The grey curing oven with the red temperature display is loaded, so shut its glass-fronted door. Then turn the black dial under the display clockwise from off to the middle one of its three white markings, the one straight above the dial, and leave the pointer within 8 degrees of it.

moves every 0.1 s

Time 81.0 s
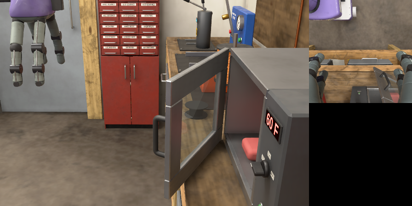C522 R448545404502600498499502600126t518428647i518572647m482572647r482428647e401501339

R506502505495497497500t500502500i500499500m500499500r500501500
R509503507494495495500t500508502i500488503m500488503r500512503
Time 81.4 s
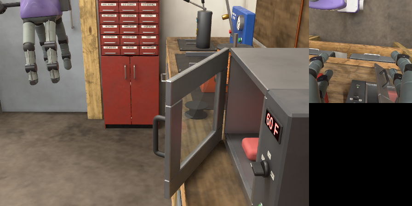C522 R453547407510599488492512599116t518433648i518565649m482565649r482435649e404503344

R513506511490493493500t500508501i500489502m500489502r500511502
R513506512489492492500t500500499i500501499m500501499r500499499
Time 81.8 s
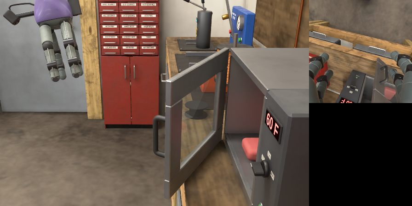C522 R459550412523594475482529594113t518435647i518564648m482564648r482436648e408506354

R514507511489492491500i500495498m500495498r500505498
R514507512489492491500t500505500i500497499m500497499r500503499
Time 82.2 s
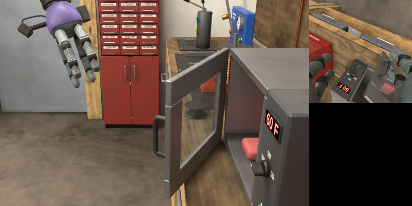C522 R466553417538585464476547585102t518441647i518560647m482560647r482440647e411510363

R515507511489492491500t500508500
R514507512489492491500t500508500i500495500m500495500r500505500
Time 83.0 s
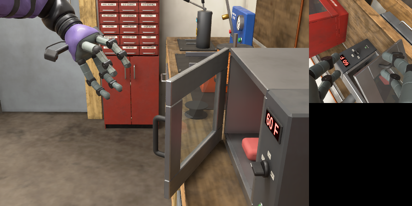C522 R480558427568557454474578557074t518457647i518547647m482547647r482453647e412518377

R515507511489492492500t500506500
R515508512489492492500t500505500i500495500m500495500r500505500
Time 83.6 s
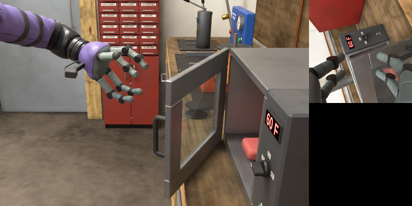C522 R491563435585531457482593531054t518466647i518536647m482536647r482464647e413524385

R515508511490492492500t500505500i500495500m500495500r500505500
R514507510490491492500t500505500i500495500m500495500r500505500
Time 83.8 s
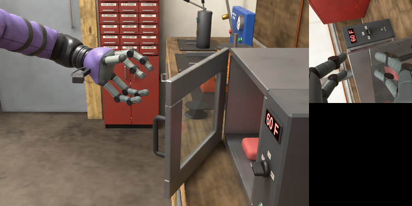C522 R495564438589523460486596523049t518469647i518534647m482534647r482466647e413526387

R514506510490491492500t500505500i500495500m500495500r500505500
R513507508490493492500t500505500i500495500m500495500r500505500
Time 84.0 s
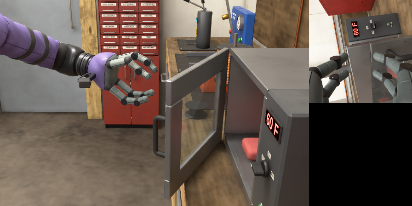C522 R498565440592514464490599514043t518472647i518531647m482531647r482469647e413528388

R512506507491494493500t500505500i500495500m500495500r500505500
R511505507493494495500t500505500i500495500m500495500r500505500
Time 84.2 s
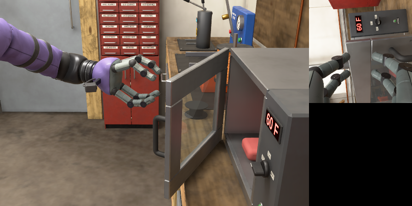C522 R501567442594507468495600507037t518475647i518528647m482528647r482472647e414530390

R509503505495495496500t500504500i500495500m500495500r500505500
R507503503495496496500i500495500m500495500r500505500
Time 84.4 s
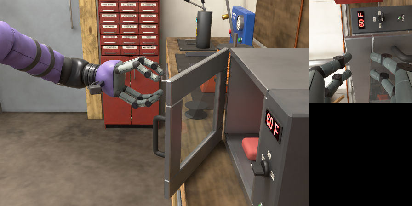C522 R503567443596503471498600503031t518478647i518525647m482525647r482475647e414531391

R505503503496497497500t500506498i500492498m500492498r500508498
R502502503498498498500t500511496i500484495m500484495r500516495
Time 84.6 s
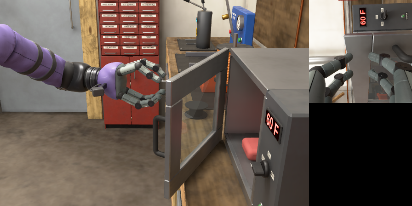C522 R504568444596501473500600500024t518481646i518521646m482521646r482479646e414531392

Rt500499500i500499500m500499500r500501500
hold
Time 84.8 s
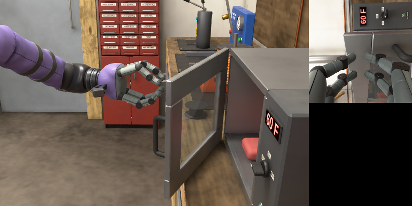C522 R504568444596500473500600500017t518483645i518516645m482516645r482484645e414532392

hold
Rt500498501
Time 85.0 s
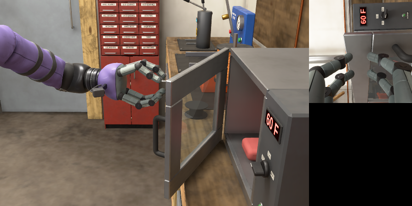C522 R504568444596500473500600500026t518478646i518521646m482521646r482479646e414532392

hold
R503499499
R507499498
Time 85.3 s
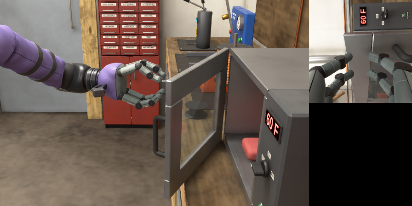C522 R504568444596500473500600500026t518479647i518521646m482521646r482479646e414532392

R508500497
R506500497500499500500
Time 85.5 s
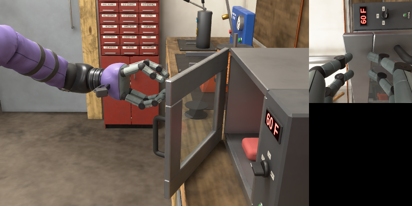C522 R506568443596500473500600500026t518479647i518521646m482521646r482479646e415532392

R505500497
R506499495500499500500
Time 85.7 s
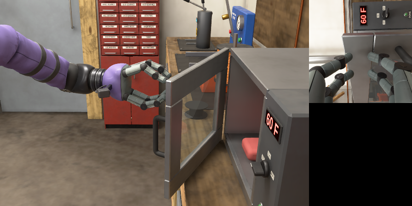C522 R507568443597500474500600500026t518479647i518521646m482521646r482479646e416531391

R507500494500498500500
R508499494500498500500
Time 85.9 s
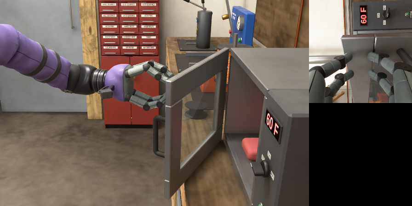C522 R509568441597500475500600500026t518479647i518521646m482521646r482479646e416530390

R510499493500498500500
R512500492500498500500
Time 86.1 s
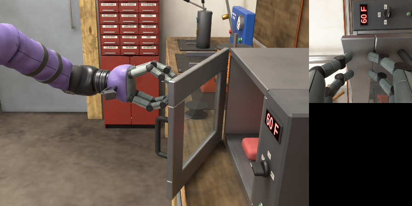C522 R511568440597500477500600500026t518479647i518521646m482521646r482479646e417529389

R513500490500498500500
R514500491500497500500
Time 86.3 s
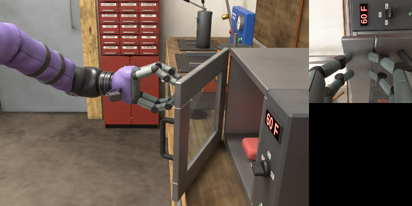C522 R514568438598500478500600500026t518479647i518521646m482521646r482479646e418528387

R515500490500497500500
R515500490500497500500
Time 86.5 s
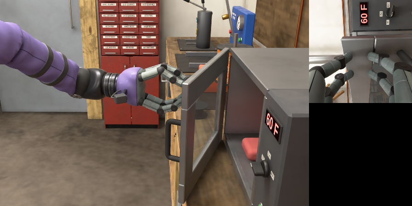C522 R517568436598500481500600500026t518479647i518521646m482521646r482479646e419527386

R515500491500497500500
R515500492500497500500
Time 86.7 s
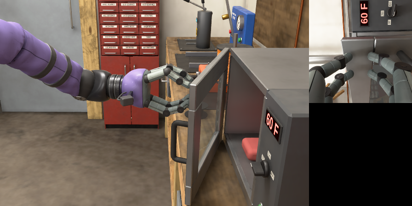C522 R521568434599500483500600500026t518479647i518521646m482521646r482479646e420527384

R516500493500497500500
R516500494500497500500
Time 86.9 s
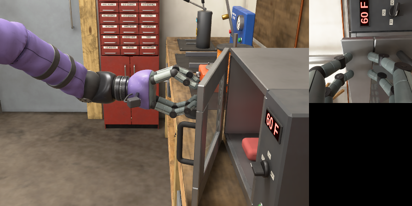C522 R524568433599500485500600500026t518479647i518521646m482521646r482479646e421526383

R516500493500497500500
R516500493
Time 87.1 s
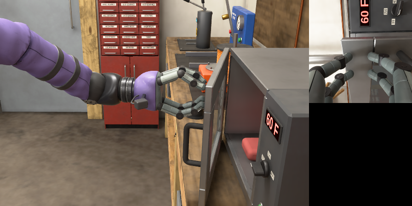C522 R528568431599500487500600500026t518479647i518521646m482521646r482479646e423526382

R517499493500497500500
R517500494500497500500i500501500
